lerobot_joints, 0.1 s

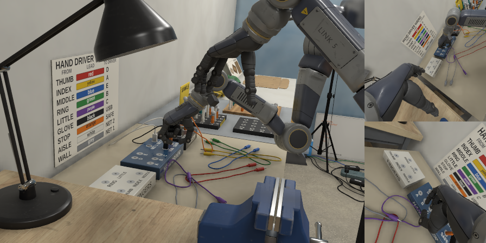R joints -29 25 32 100 -12 -84 -9, 531 -185 96, -1 -5 -100, 100 0 -1, 7, tips 18 31 106, 18 63 108, 7 43 74, -10 40 65, -22 39 60. L joints 47 78 -49 99 86 -93 -9, 480 168 338, 5 2 -100, -59 81 -2, 96, tips 15 12 123, 21 -106 124, 4 -106 125, -13 -107 122, -28 -104 102. Torso joints 598. Base. Camera 695 927 500, -15 -95 -28, -99 14 6
{"right_j1.pos": -29.1, "right_j2.pos": 24.6, "right_j3.pos": 32.4, "right_j4.pos": 99.8, "right_j5.pos": -12.2, "right_j6.pos": -83.5, "right_j7.pos": -8.7, "right_grip.pos": 7, "right_thumb_x.pos": 17.6, "right_thumb_y.pos": 31.1, "right_thumb_z.pos": 106.2, "right_index_x.pos": 17.9, "right_index_y.pos": 62.9, "right_index_z.pos": 108.1, "right_middle_x.pos": 6.7, "right_middle_y.pos": 43.1, "right_middle_z.pos": 73.7, "right_ring_x.pos": -9.6, "right_ring_y.pos": 40.3, "right_ring_z.pos": 64.6, "right_little_x.pos": -21.6, "right_little_y.pos": 38.9, "right_little_z.pos": 59.5, "left_j1.pos": 47.5, "left_j2.pos": 78.2, "left_j3.pos": -49.4, "left_j4.pos": 99.0, "left_j5.pos": 85.7, "left_j6.pos": -93.4, "left_j7.pos": -9.2, "left_grip.pos": 100, "left_thumb_x.pos": 15.1, "left_thumb_y.pos": 12.0, "left_thumb_z.pos": 123.1, "left_index_x.pos": 21.1, "left_index_y.pos": -105.7, "left_index_z.pos": 124.2, "left_middle_x.pos": 4.0, "left_middle_y.pos": -106.2, "left_middle_z.pos": 125.3, "left_ring_x.pos": -12.5, "left_ring_y.pos": -106.9, "left_ring_z.pos": 121.5, "left_little_x.pos": -28.1, "left_little_y.pos": -104.4, "left_little_z.pos": 102.2, "t1.pos": 598.4, "forward.pos": 0.0, "left.pos": 0.0, "turn_left.pos": 0.0}

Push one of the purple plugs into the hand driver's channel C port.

{"right_j1.pos": -35.7, "right_j2.pos": 22.9, "right_j3.pos": 24.5, "right_j4.pos": 98.8, "right_j5.pos": -30.2, "right_j6.pos": -84.0, "right_j7.pos": -2.5, "right_grip.pos": 7, "right_thumb_x.pos": 17.6, "right_thumb_y.pos": 31.0, "right_thumb_z.pos": 106.1, "right_index_x.pos": 17.9, "right_index_y.pos": 62.8, "right_index_z.pos": 108.1, "right_middle_x.pos": 6.6, "right_middle_y.pos": 43.6, "right_middle_z.pos": 73.2, "right_ring_x.pos": -9.6, "right_ring_y.pos": 40.2, "right_ring_z.pos": 65.7, "right_little_x.pos": -21.4, "right_little_y.pos": 38.9, "right_little_z.pos": 59.6, "left_j1.pos": 47.5, "left_j2.pos": 78.1, "left_j3.pos": -49.4, "left_j4.pos": 99.0, "left_j5.pos": 85.7, "left_j6.pos": -93.4, "left_j7.pos": -9.3, "left_grip.pos": 100, "left_thumb_x.pos": 15.1, "left_thumb_y.pos": 12.0, "left_thumb_z.pos": 123.1, "left_index_x.pos": 21.1, "left_index_y.pos": -105.7, "left_index_z.pos": 124.2, "left_middle_x.pos": 4.0, "left_middle_y.pos": -106.2, "left_middle_z.pos": 125.3, "left_ring_x.pos": -12.5, "left_ring_y.pos": -106.9, "left_ring_z.pos": 121.5, "left_little_x.pos": -28.1, "left_little_y.pos": -104.4, "left_little_z.pos": 102.2, "t1.pos": 598.4, "forward.pos": 0.0, "left.pos": 0.0, "turn_left.pos": 0.0}
